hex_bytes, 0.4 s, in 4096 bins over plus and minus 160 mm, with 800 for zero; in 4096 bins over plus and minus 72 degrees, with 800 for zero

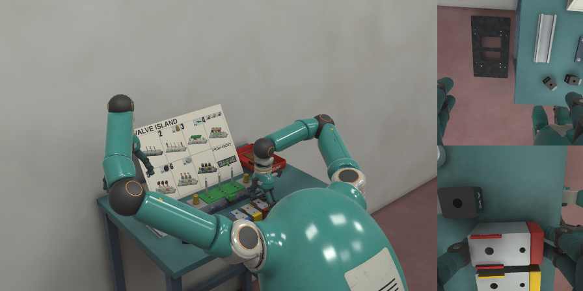R 130 980 1501, 0 100 0, 61 0 -79, 70, tips 0 -47 145, 12 40 146, -12 40 146. L -290 746 1317, 0 100 0, 79 0 61, 126, tips 0 75 145, 12 -74 147, -12 -74 147. Base. Camera 1007, -1 44 90, 100 3 0

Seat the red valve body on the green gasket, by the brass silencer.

7FD6B755E80080080090C800800800800800800800800800800800800800800800000800800800800800800800800800800800800
